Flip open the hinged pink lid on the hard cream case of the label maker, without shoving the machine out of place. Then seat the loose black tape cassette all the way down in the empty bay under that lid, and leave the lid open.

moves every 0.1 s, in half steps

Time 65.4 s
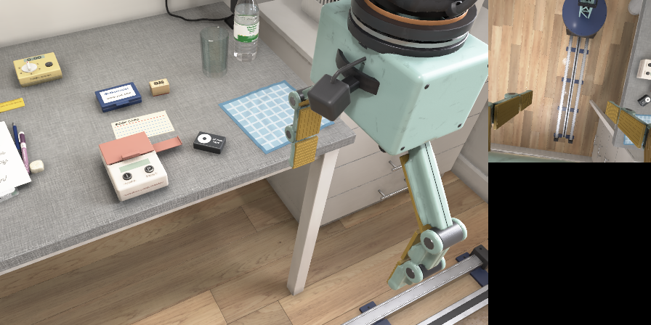C546 R540604332502600501453500588176e463435299

R500500500500500500460
R488506512500494500460
R469516527500484500460
R451524547500474500460
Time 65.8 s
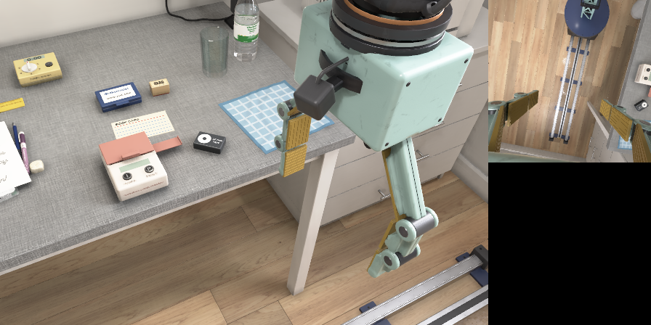C546 R536606336501600501446500584147e462435301

R437528559500468500460
R431530565500464500460
R429532564500462500460
R431534563502462502460
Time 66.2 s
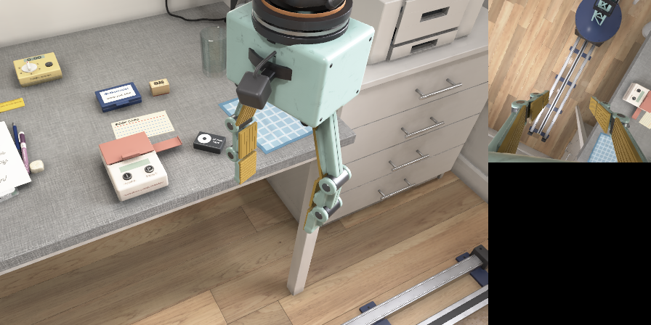C546 R521613350502600500425501566100e457435311

R431532565502462502460
R431532567502462502460
R430534571502464502473
R431538567502464502500
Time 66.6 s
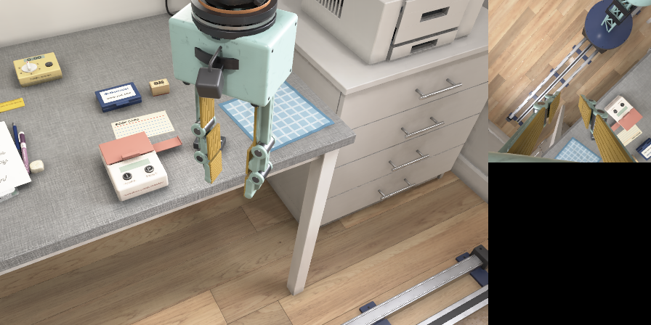C546 R505621365502600500409501542051e453438323

R429536564502462502500
R429534564504462502500
R433534567504464502500
R431534567502462502500
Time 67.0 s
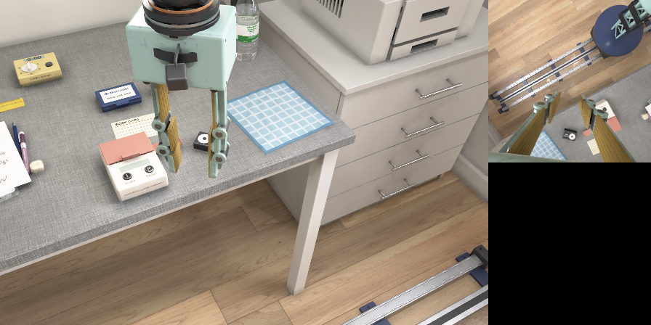C546 R492628378501600501402501517051e447441335

R427534566502462504500
R427532566504464502500
R429532566504464502500
R427536568502462502500
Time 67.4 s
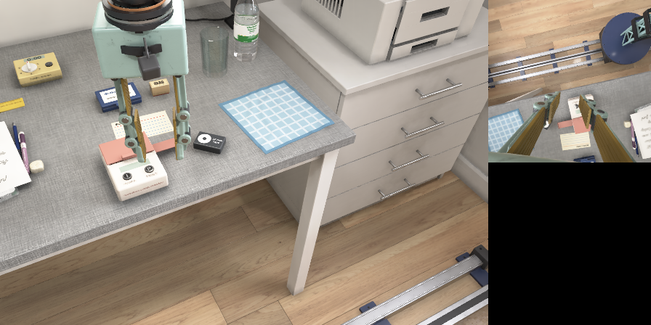C546 R475635393501600501401501489051e440446349

R429538568502462502500
R433540565502464502500
R437544561504466504500
R451546549504474504500
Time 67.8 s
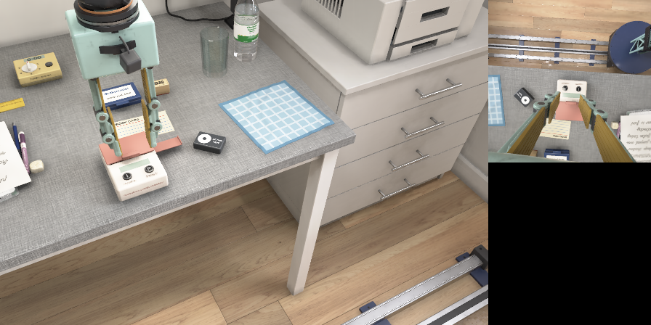C546 R460644408500600500408500461051e432453363

R471542531504486502500
R488528518504494502500
R496512506
hold
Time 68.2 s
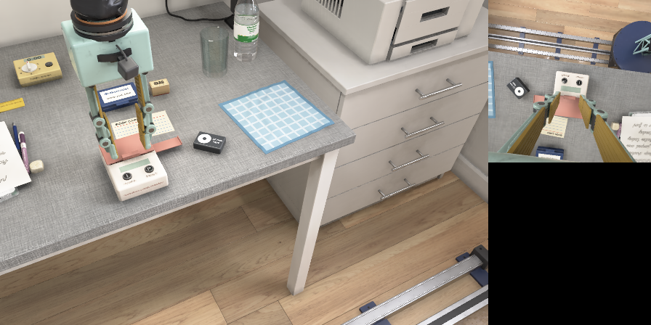C546 R455650412499600501411500455051e431458368

hold
hold
R500512500
R498524500500498500500
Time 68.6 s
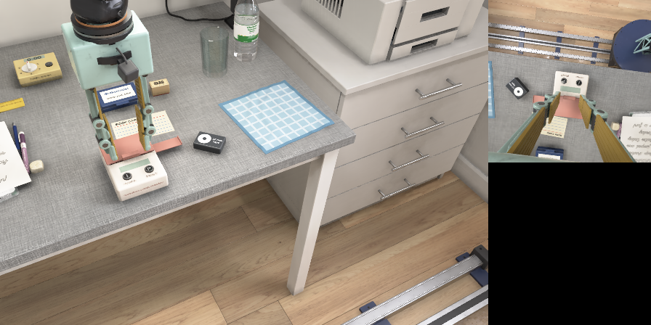C546 R455652412499600502411500455051e432459368

R498528498
R500520498
R500508498
R500502500
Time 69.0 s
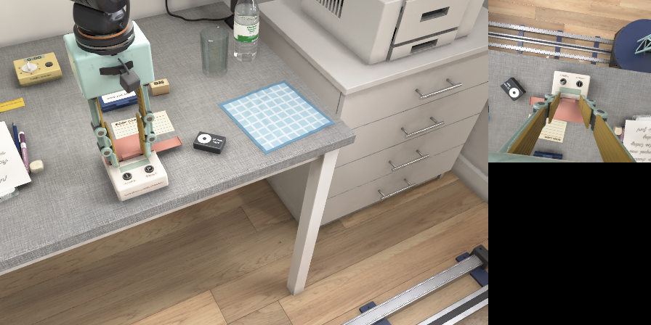C546 R455656412499600501411500454051e433462371

hold
R500500500500500500483
hold
hold
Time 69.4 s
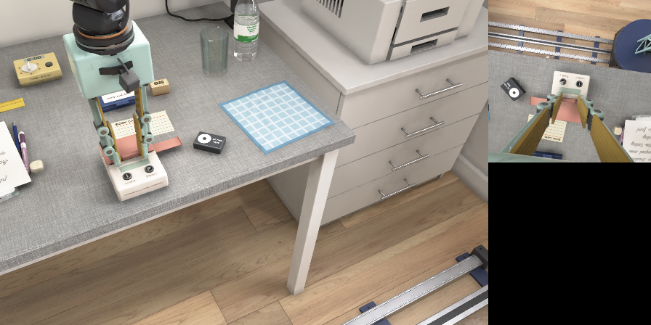C546 R455656412499600501411500454041e433462371

hold
hold
hold
R500488502
R498476506
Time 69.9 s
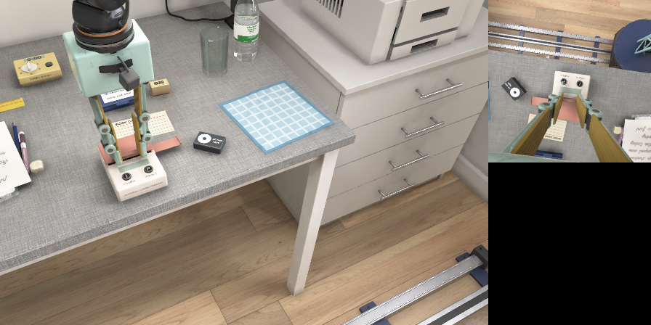C546 R455655412499600501411500454036e433461370

R496466510
R496464514
R492462520
R485462526
